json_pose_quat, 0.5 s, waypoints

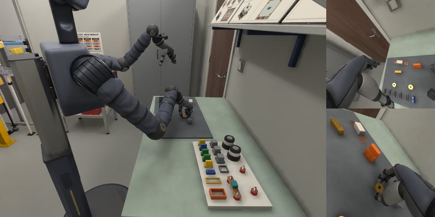R 614 -118 25, 0 0 -100, 98 -18 0, 21, tips 15 30 124, 24 66 125, 6 65 126, -10 40 61, -21 40 55. L 615 70 340, 0 0 -100, -100 0 0, 96, tips 15 12 123, 21 -106 124, 4 -106 125, -13 -107 122, -28 -104 102. Base. Camera -74 -816 572, 53 72 -45, 81 -59 0
{"right": {"position": [0.614, -0.118, 0.025], "rotation": [0.001, 0.768, 0.641, -0.002], "gripper": 0.021, "thumb": [0.015, 0.030, 0.124], "index": [0.024, 0.066, 0.125], "middle": [0.006, 0.065, 0.126], "ring": [-0.010, 0.040, 0.061], "little": [-0.021, 0.040, 0.055]}, "left": {"position": [0.615, 0.070, 0.340], "rotation": [0.000, 0.707, -0.707, 0.000], "gripper": 0.096, "thumb": [0.015, 0.012, 0.123], "index": [0.021, -0.106, 0.124], "middle": [0.004, -0.106, 0.125], "ring": [-0.013, -0.107, 0.122], "little": [-0.028, -0.104, 0.102]}, "base": [0.000, 0.000, 0.000]}

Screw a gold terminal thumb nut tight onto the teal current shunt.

{"right": {"position": [0.614, -0.119, 0.065], "gripper": 0.005, "thumb": [0.015, 0.037, 0.122], "index": [0.024, 0.062, 0.124], "middle": [0.006, 0.060, 0.123], "ring": [-0.011, 0.042, 0.056], "little": [-0.021, 0.041, 0.051]}}
